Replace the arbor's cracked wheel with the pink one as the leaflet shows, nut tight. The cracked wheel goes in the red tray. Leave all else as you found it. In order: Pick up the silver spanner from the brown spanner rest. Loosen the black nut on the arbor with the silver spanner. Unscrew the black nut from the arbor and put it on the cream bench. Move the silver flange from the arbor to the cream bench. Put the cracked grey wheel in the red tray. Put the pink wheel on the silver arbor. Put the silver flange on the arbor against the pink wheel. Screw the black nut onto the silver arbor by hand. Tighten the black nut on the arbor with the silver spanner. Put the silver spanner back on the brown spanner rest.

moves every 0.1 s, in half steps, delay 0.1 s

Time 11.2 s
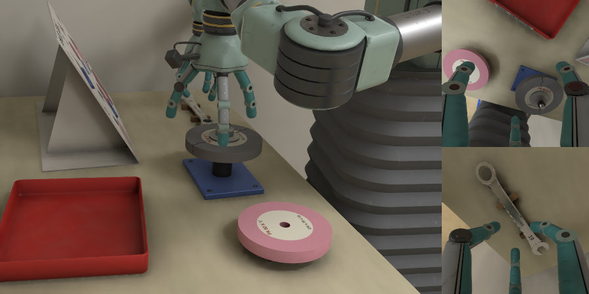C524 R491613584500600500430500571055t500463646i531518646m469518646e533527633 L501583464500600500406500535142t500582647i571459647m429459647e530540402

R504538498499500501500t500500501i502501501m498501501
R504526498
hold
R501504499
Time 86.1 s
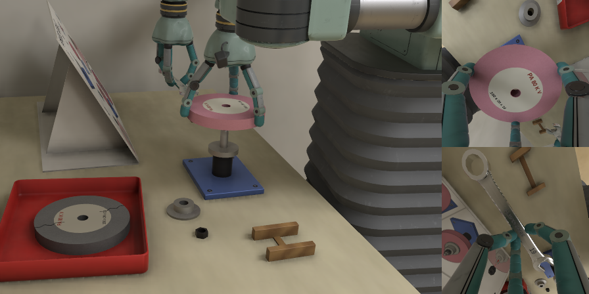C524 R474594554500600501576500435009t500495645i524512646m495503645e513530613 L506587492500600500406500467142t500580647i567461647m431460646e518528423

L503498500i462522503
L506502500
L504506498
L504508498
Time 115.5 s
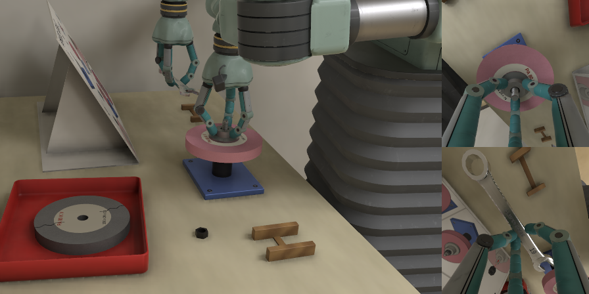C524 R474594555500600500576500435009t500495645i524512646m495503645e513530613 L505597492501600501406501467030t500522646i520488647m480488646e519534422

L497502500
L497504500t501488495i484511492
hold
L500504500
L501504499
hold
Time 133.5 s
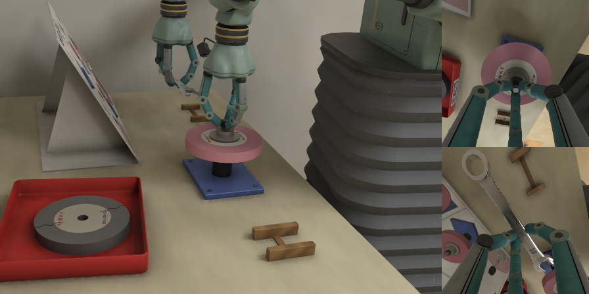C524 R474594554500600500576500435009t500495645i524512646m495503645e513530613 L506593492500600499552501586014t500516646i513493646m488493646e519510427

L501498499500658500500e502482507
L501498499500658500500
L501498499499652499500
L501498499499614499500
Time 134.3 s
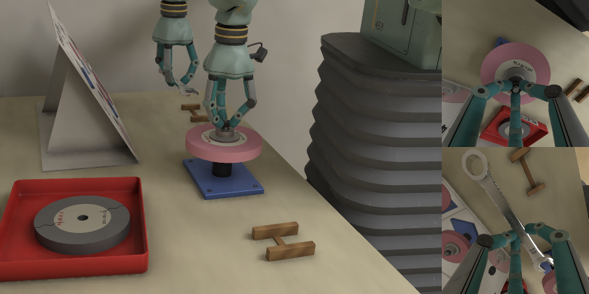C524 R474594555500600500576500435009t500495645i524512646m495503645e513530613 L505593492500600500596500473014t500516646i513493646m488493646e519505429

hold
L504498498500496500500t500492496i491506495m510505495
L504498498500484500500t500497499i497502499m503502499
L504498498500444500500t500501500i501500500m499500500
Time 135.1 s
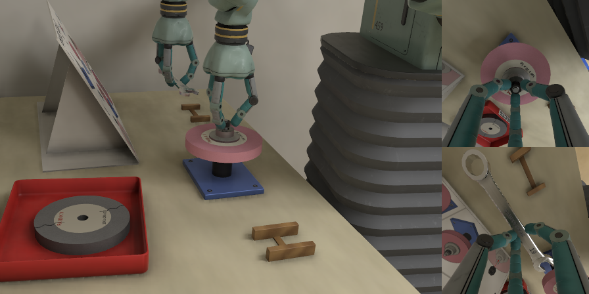C524 R474594554500600500576500435009t500495645i524512646m495503645e513530613 L505593492500600499596500529022t500520646i516491647m484491647e519507428

L504498498501334501500m498499499
L504498498501332501500i502499500m497499500
L504498498500332500500
L503498497500332500500
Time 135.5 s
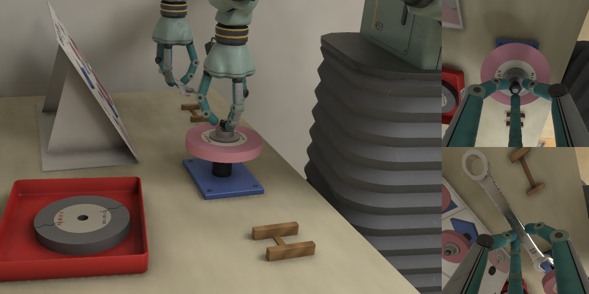C524 R474594554500600500576500435009t500495645i524512646m495503645e513530613 L506593492500600500550500587026t500522646i518490647m482490646e519510427

L503498497500332500500
L501498499499332501500
L504498498499332501500e498546487
L503498500499332501500
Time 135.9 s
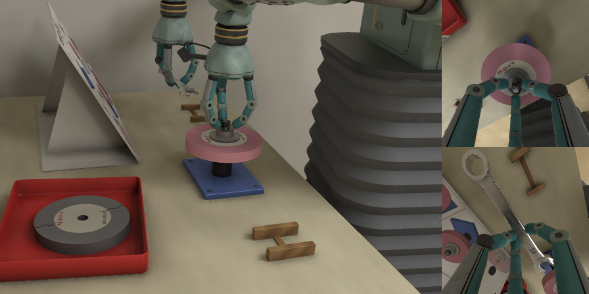C524 R474594554500600500576500435009t500495645i524512646m495503645e513530613 L506593492500600500467500594027t500522646i519489647m481490647e518515425

L504498498500332503500
L501498499500332503500
L503498497501332501500
L503498497501332501500
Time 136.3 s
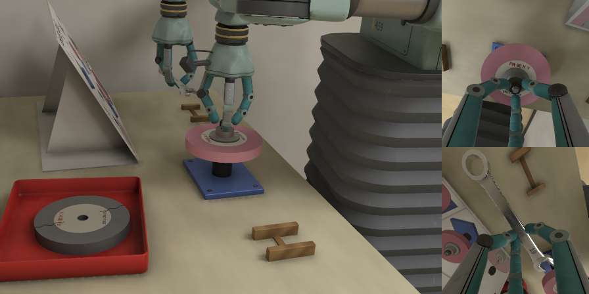C524 R474594554500600500576500435009t500495645i524512646m495503645e513530613 L506593492500600499407500536027t500522646i519489647m481490647e518522424

L503498497501332501500
L504498498500334500500
L504498498500334500500
L503498500500332500500
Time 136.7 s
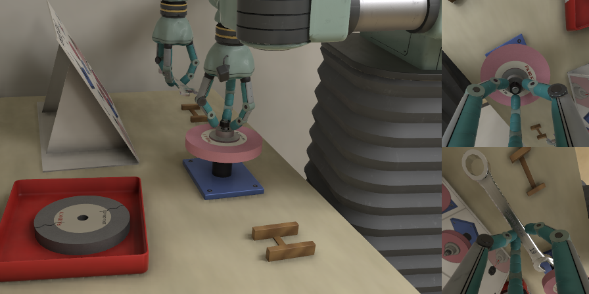C524 R474594554500600500576500435009t500495645i524512646m496503645e513530613 L506593492500600500417500444027t500522646i519489647m481490647e518531423

L501498499500332500500
L503498500500332500500
L504498498500340500500t500496500i496502500m504502500
L504496498500376500500t500495500m505502500
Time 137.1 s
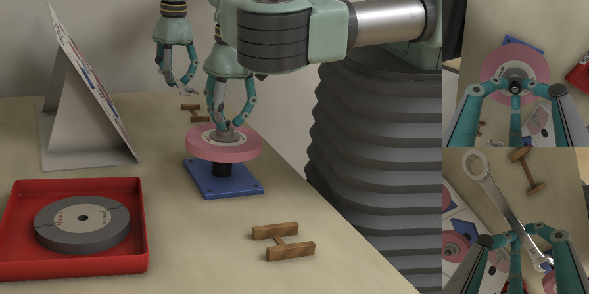C524 R474594555500600500576500435009t500495645i524512646m496503645e513530613 L506593492500600500478500402027t500522646i519489647m481490647e519537423

L503498497499420501500i496502500m505502500
L503498497499464501500t500495500i495503500m505503500
L501498499500498500500t500495500m505503500
L503498500500546500500t500498500i499500500m501501499
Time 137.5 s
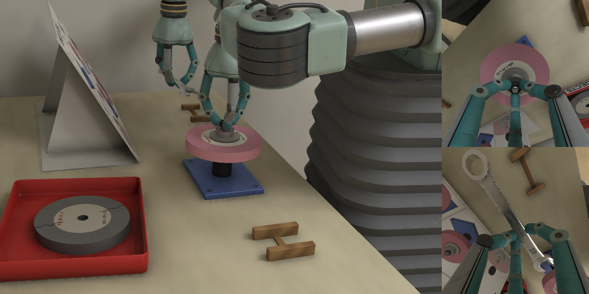C524 R474594555500600500576500435009t500495645i524512646m496503645e513530613 L506593492500600499521499402016t500516647i514492647m486492648e519541424

L503498497500592500500t500497498i495503497m506504496e497478500
L503498497500632500500t500492495i489506493m511506493
L503498497500654500500t500489494i486509491m516508491
L501496499501664499500i487509492
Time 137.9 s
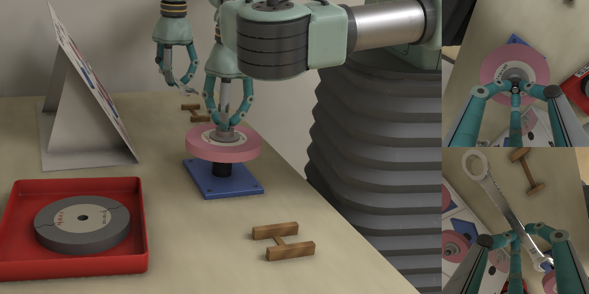C524 R474594555500600500576500435009t500495645i524512646m496503645e513530613 L506593492500600499468499405014t500515646i513492646m486493646e519537423

L503496497501668499500m515507492
L503496497501668499500i488508493
L503496497500670500500
L504496498500670500500
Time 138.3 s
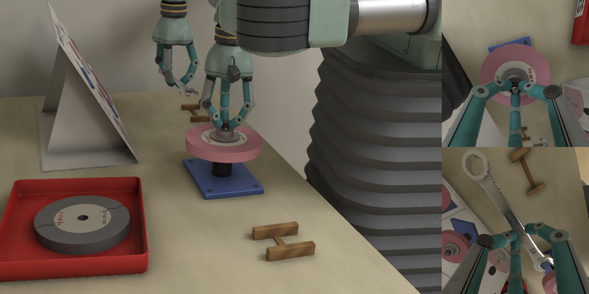C524 R474594555500600500576500435009t500495645i524512646m495503645e513530613 L506593492500600500412500453014t500515646i513492646m487493646e518531423

L504496498500670500500
L504496498500670500500
L503496497500670500500
L503496497500670500500
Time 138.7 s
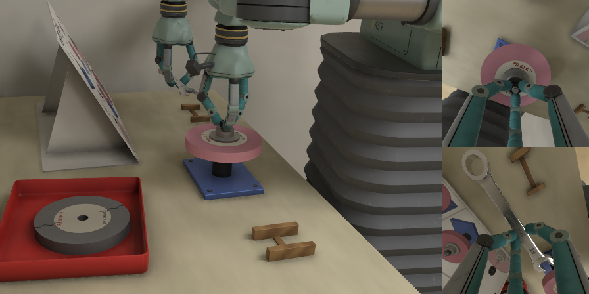C524 R474594554500600500576500435009t500495645i524512646m496503645e513530613 L506593492500600499407500537014t500515646i513492646m487493646e518523424

L503496497500670500500
L503496497500670500500
L503496497500670500500
L503496497500670500500
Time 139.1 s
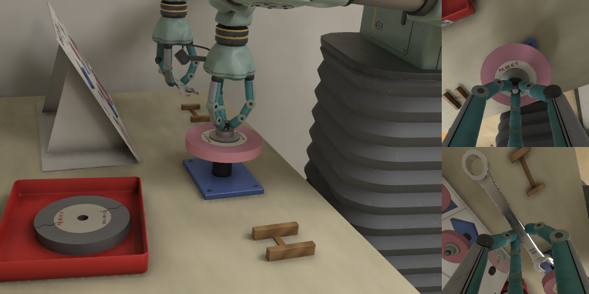C524 R474594555500600500576500435009t500495645i524512646m496503645e513530613 L506594492500600500469500595014t500515646i513493646m487493646e518517425

L503496497499670499500
L503496497499670499500
L501496499499670499500
L501496499500670500500
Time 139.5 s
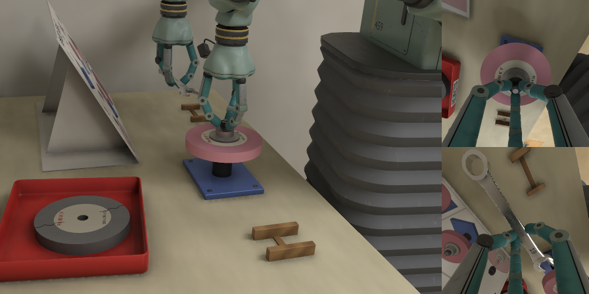C524 R474594555500600500576500435009t500495645i524512646m496503645e513530613 L506594492500600499553501585014t500515646i513493646m487493646e518511427

L503496497500670500500
L503496497501670499500
L503496497500662500500
L501496499500622500500
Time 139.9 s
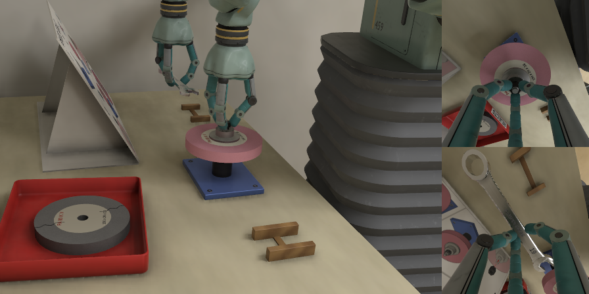C524 R474594554500600500576500435009t500495645i524512646m496503645e513530613 L506594492500600500599500514014t500515646i513493646m487493646e519506429

L503496497500574500500
hold
hold
hold
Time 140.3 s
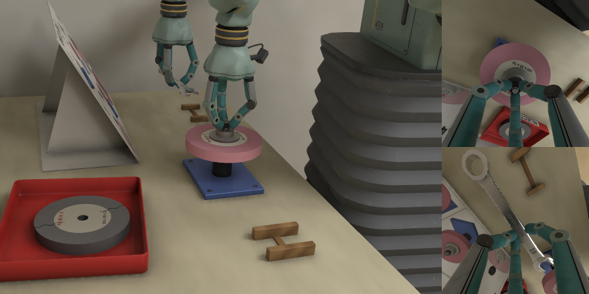C524 R474594554500600500576500435009t500495645i524512646m496503645e513530613 L506594492500600500596500472014t500515646i513493646m487492646e519504430

hold
Li487507493m513507493
Lt500492497i490505495m510505495
L503496500500496500500t500497499i496502499m503502499
L503496500500486500500t500501500i501500500m499500500
L503496500500446500500t500502500i502499500m498499500
L504498498500400500500t500503499i503498499m497498499
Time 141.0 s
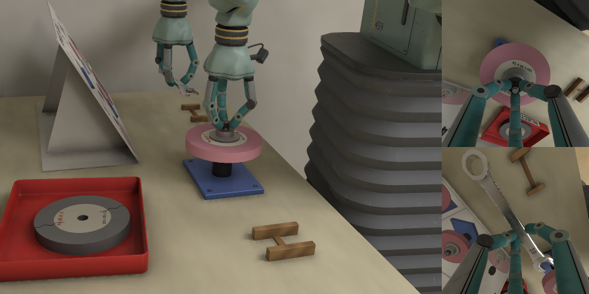C524 R474594554500600500576500435009t500495645i524512646m496503645e513530613 L506593492500600500596500473016t500516647i514492647m486492647e519504430

L503498497500362500500t500504499i503498499m497498499e497530486
L503498497501344501500t500503500i503498500
L503498497501336501500m497498500
L504498498500334503500t500501501
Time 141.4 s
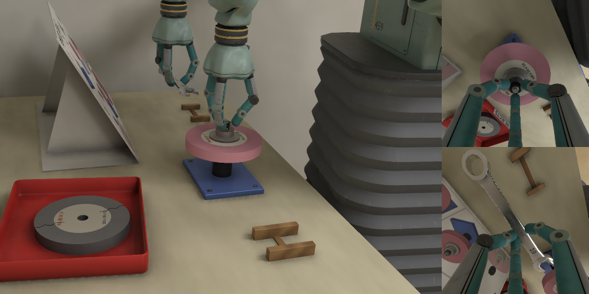C524 R474594554500600500576500435009t500495645i524512646m496503645e513530613 L506593492500600500596500530023t500520646i517491646m483490646e519507428

L504498498499332501500t500501500i501499500
L504498498500332500500t500501500
L501498499500332500500
L501498499501332501500
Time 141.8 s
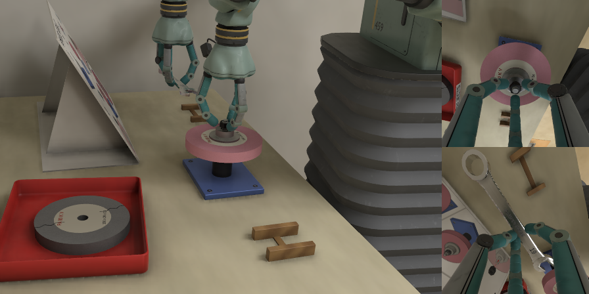C524 R474594554500600500576500435009t500495645i524512646m496503645e513530613 L506593492500600499530500595027t500521646i519490646m481489646e518513426

L501498499501332501500
L504498498501332501500
L504498498500332500500
L504498498500332500500
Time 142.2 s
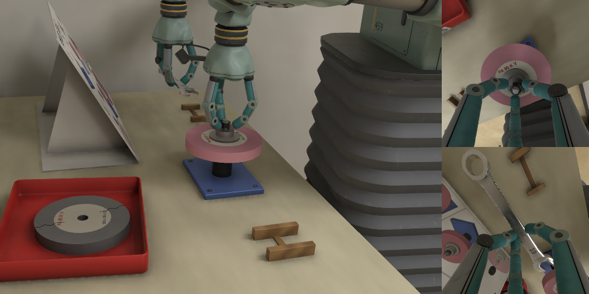C524 R474594554500600500576500435009t500495645i524512646m496503645e513530613 L506593492500600500447500585027t500522646i519489646m481489646e518518424

L503496500499332501500e498552493
L504498498499332501500
L503498497499332501500
L503498497500332500500
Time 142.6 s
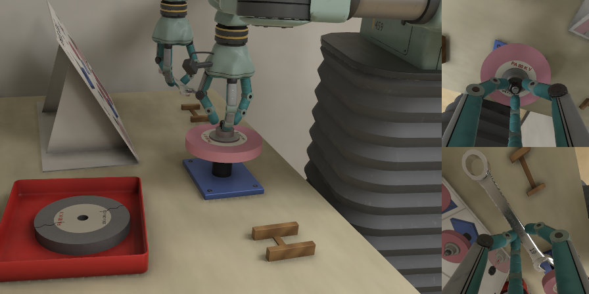C524 R474594555500600500576500435009t500495645i524512646m496503645e513530613 L506593492500600500403500526027t500522646i519489646m481489646e518524424

L503498497501332501500
L503498497501332501500
L504498498501334501500
L503498500500334500500
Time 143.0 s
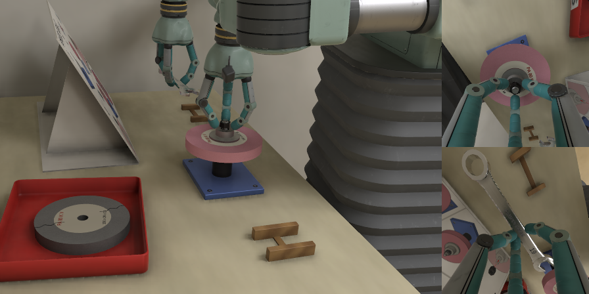C524 R474594554500600500576500435009t500495645i524512646m496503645e513530613 L506593492500600500424500435027t500522646i519489646m481489646e519533423

L503498500500334500500
L503498500500340500500t500496500i497501500m502502500
L503498500500376500500i496502500m503502500
L503498497500420500500t500496500
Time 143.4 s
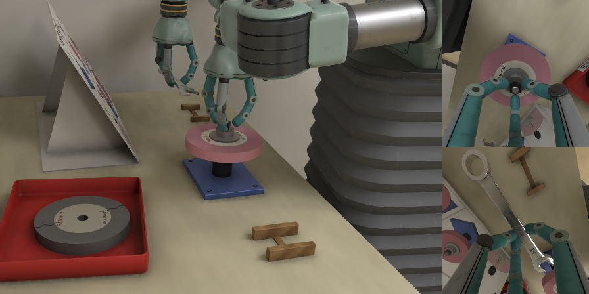C524 R474594554500600500576500435009t500495645i524512646m496503645e513530613 L506593492500600500498500400025t500520646i518490646m482489646e519541423

L503498497500462500500t500496500i496502500m503502500
L503498497499496501500t500496500i496502500m503502500
L503498497500546500500t500496500m503502500
L503498500500594500500t500501500i501500500m504502500
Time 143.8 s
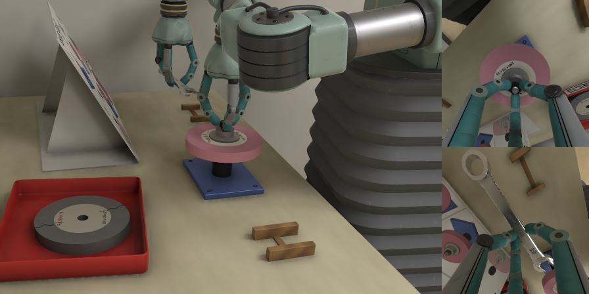C524 R474594554500600500576500435009t500495645i524512646m496503645e513530613 L506594492500600500520500402017t500516647i514491647m485491646e519542423

L501498499500632500500t500497498i497503498m503501498
L501498499500654500500t500493497i492506496m508504496
L503498497500664500500t500490496i489507495m510504495
L504496498500668500500t500490496i488507494m510505495
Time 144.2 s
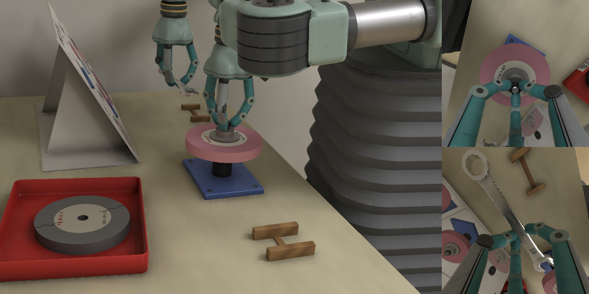C524 R474594554500600500576500435009t500495645i524512646m496503645e513530613 L506594492500600499468499405016t500516646i514492646m486492646e519537423

L504496498500668500500t500490495i488508493m512506494
L504496498500670500500t500490495i487509492m512507493
L504496498500670500500
L504496498500670500500
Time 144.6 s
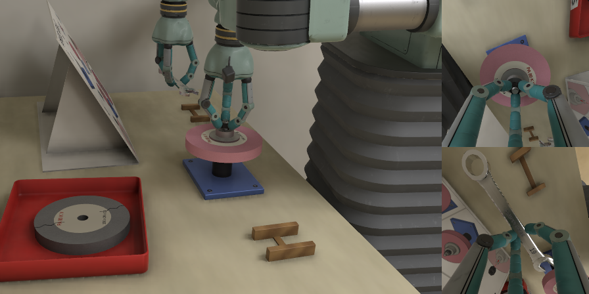C524 R474594554500600500576500435009t500495645i524512646m496503645e513530613 L506594492500600499404499473014t500515646i513492646m486493646e518526423

L504496498499668499500i488508493
L503496497499670499500
L503496497499670499500
L503496497501670499500
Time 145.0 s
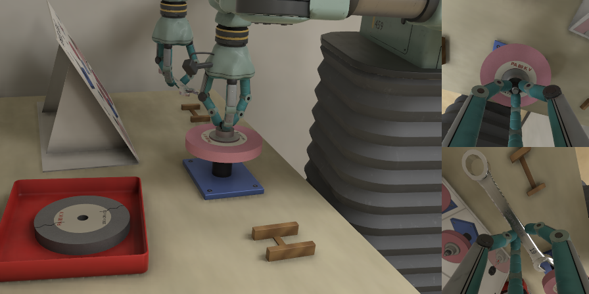C524 R474594555500600500576500435009t500495645i524512646m496503645e513530613 L506594492500600499417500556014t500515646i513492646m486493646e518519425

L503496497501670499500e502470507
L503496497501670499500
L503496497500670500500
L503496497500670500500i488509493m512505494
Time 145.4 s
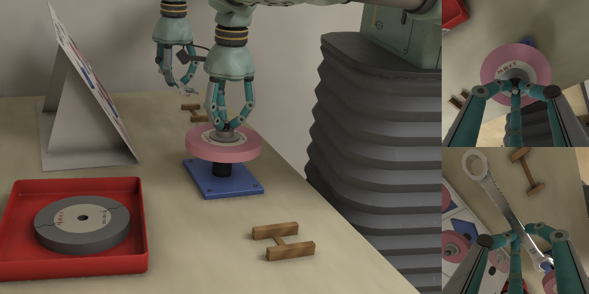C524 R474594555500600500576500435009t500495645i524512646m496503645e513530613 L506594492500600500490500600014t500515646i513492646m486493646e518514426

L503496497500670500500
L503496497500670500500
L503496497500670500500
L503496497500670500500
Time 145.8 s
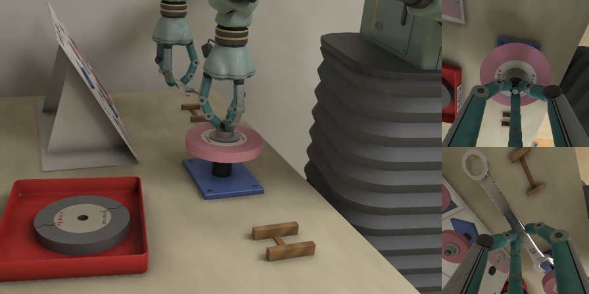C524 R474594555500600500576500435009t500495645i524512646m496503645e513530613 L506594492500600500562500579014t500515646i513493646m487493646e519510427

L503496497500670500500
L501496499500662500500
L501496499500622500500
L501496499500574500500
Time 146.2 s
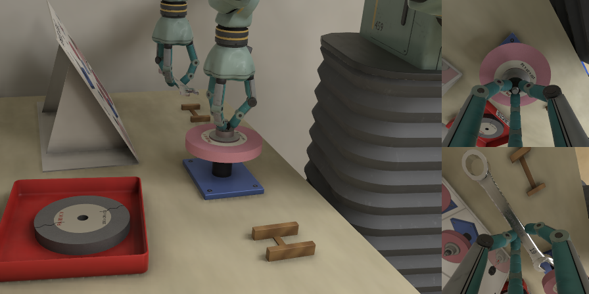C524 R474594554500600500576500435009t500495645i524512646m496503645e513530613 L506594492500600500600500504014t500515646i514493646m487492646e519506429

hold
Lt500492496i491505495m507504496
hold
hold
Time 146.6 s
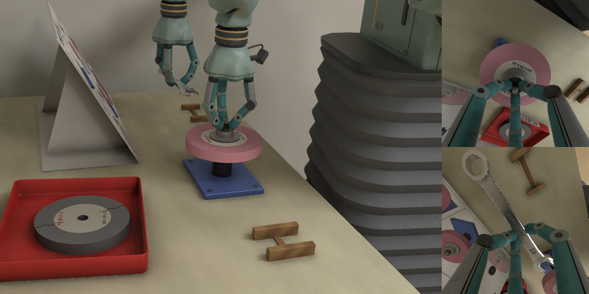C524 R474594554500600500576500435009t500495645i524512646m496503645e513530613 L506594492500600500596500472014t500515646i514493646m487492646e519505429

L503496497500496500500t500494497i493504496m506503497
L503496497500486500500t500498499i498502499m502501499
L503496497500446500500t500501500i501500500m499500500
L504498498499400501500t500502500i502499500m498499500
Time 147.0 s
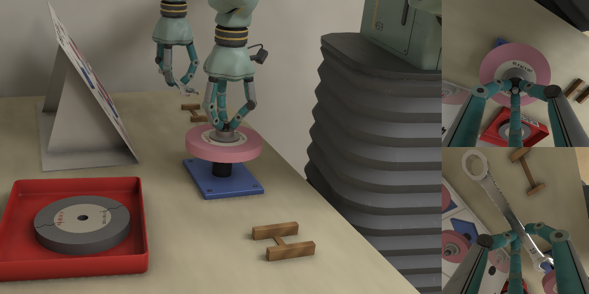C524 R474594554500600500576500435009t500495645i524512646m496503645e513530613 L506594492500600500597500475016t500516647i514493646m486492646e519505429

L504498498499362501500t500503500i502498500m497498500
L504498498501344501500t500504500i503497500m496498500
L504498498501336501500
L503498497501334501500
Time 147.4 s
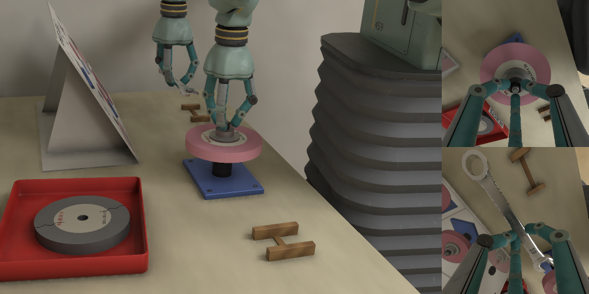C524 R474594555500600500576500435009t500495645i524512646m496503645e513530613 L506594492500600500592500539023t500520647i517491647m483490646e519507429

L503498500500332500500t500501500
L503498500500332500500t500501500
L503498500500332500500m499499501
L503498497499332501500
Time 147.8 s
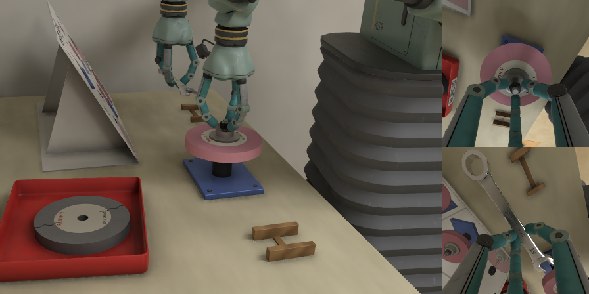C524 R474594554500600500576500435009t500495645i524512646m496503645e513530613 L506594492500600500530500595026t500521647i518490647m482490646e518511427

L503498497500332503500
L503498497500332503500e498546487
L504498498501332501500
L504498498501332501500
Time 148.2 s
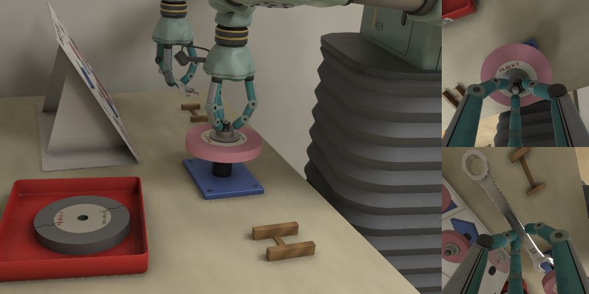C524 R474594555500600500576500435009t500495645i524512646m496503645e513530613 L506594492500600500447500585027t500522647i519490647m481489647e518516425

L503498500500332500500
L503498497500334500500
L501498499500332500500
L503498497500332500500
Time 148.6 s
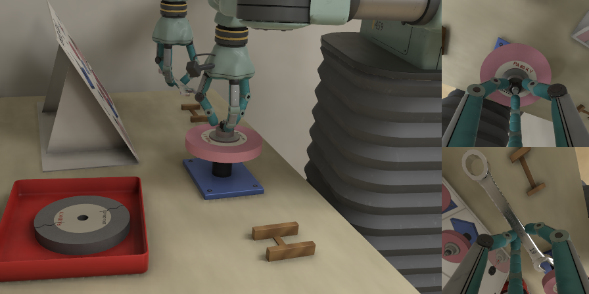C524 R474594554500600500576500435009t500495645i524512646m496503645e513530613 L506594492500600500401500516027t500522647i519490647m481489647e518524424

L504498498500332500500
L504498498499332501500
L503498500499332501500
L503498500499332501500
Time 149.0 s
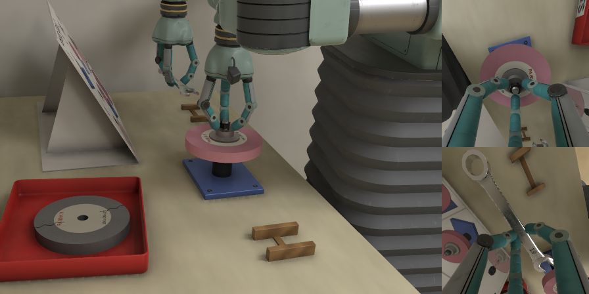C524 R474594554500600500576500435009t500495645i524512646m496503645e513530613 L506594492500600500431500427027t500522647i519490647m481489647e518532423

L501498499501332501500
L503498497501340501500t500495500i496502500m504502500
L503498497501376501500m505503500
L503498497500422500500t500495500i495502500
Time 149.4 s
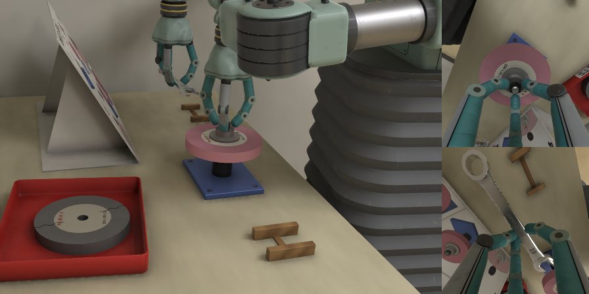C524 R474594555500600500576500435009t500495645i524512646m496503645e513530613 L506594492500600500506500400021t500518647i516491647m483490647e519540423

L504496498500464500500t500495500i495503500m505503500
L503496500500498500500t500495500i495503500m505503500
L503498500500546500500t500499499i498501499m502501499
L501498499500592500500t500495497i493504496m507504496
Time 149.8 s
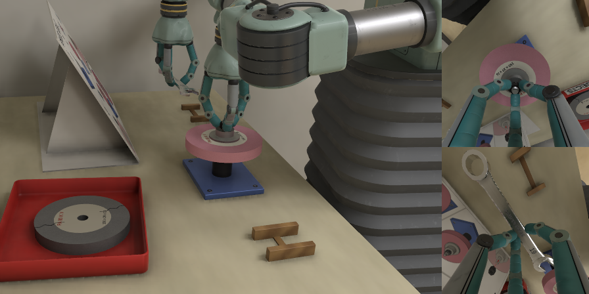C524 R474594554500600500576500435009t500495645i524512646m496503645e513530613 L506594492500600500520500402016t500516648i514492648m486492648e519541423

L503498497500632500500t500491495i488507493m512506493
L503498497500654500500i490506494m511505494
L503496497500664500500e496452499
L504496498500668500500i489507494m511506494
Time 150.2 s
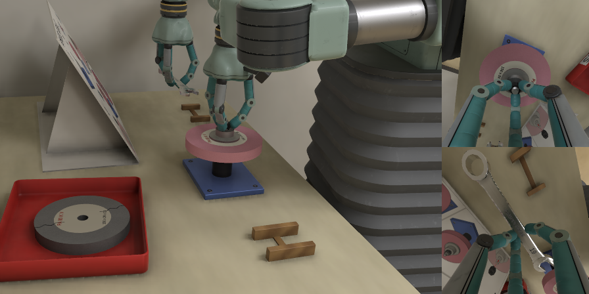C524 R474594555500600500576500435009t500495645i524512646m496503645e513530613 L506594492500600500449500414015t500515646i513492647m487492647e519534423

L504496498500668500500t500490496i488508493m513507493
L504496498500670500500t500489495i487508492m514508492
L503496497500670500500m514507492
L504496498500670500500
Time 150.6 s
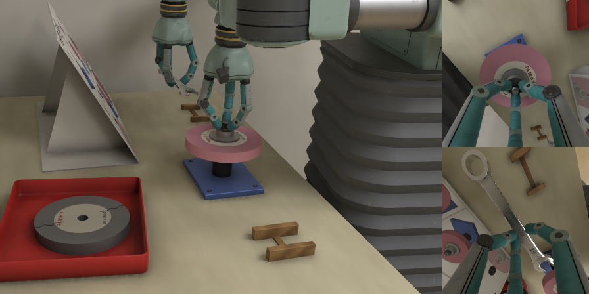C524 R474594554500600500576500435009t500495645i524512646m496503645e513530613 L506594492500600500401500484014t500515647i513492646m487493647e518527423

L504496498500670500500
L504496498500670500500
L503496497499670499500
L503496497499670499500
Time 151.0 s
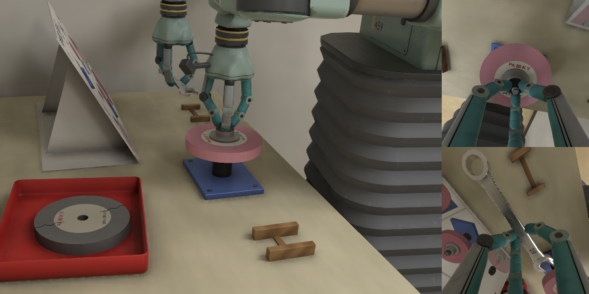C524 R474594555500600500576500435009t500495645i524512646m496503645e513530613 L506594492500600500418500557014t500515647i513493646m487493646e518521424

L503496497499670499500
L503496497500670500500
L503496497500670500500
L503496497500670500500
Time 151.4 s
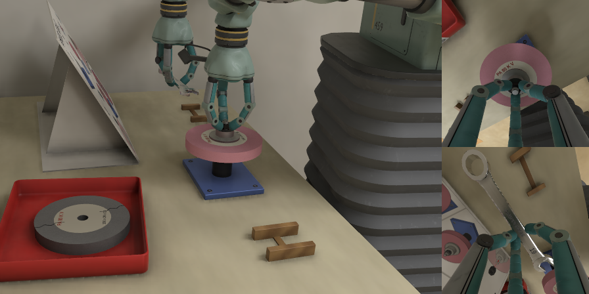C524 R474594555500600500576500435009t500495645i524512646m496503645e513530613 L506594492500600499490501600014t500515647i513493646m487493646e518515426

L503496497500670500500
L503496497500670500500
L503496497499670499500
L503496497499670499500
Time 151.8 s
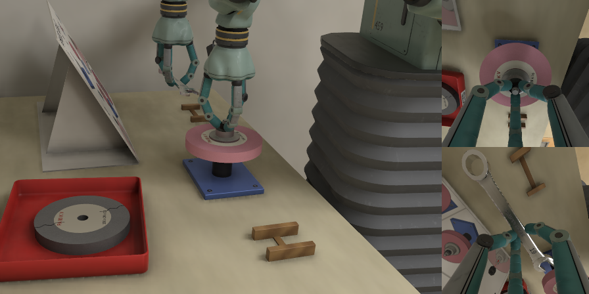C524 R474594555500600500576500435009t500495645i524512646m496503645e513530613 L506594492499600500570501571014t500515647i513493646m487493646e519510427

L501496499499670499500
L501496499500662500500
L501496499500622500500
hold
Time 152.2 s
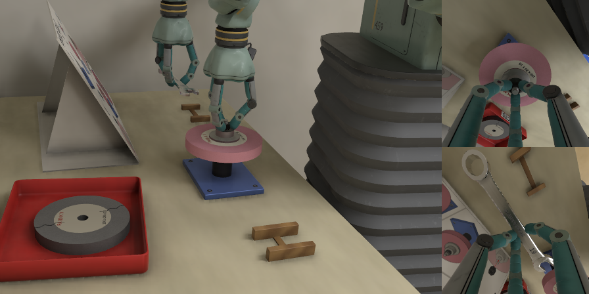C524 R474594555500600500576500435009t500495645i524512646m496503645e513530613 L506594492500600499600500494014t500515647i513493646m487493646e519505430

L503496497500534500500
hold
hold
hold
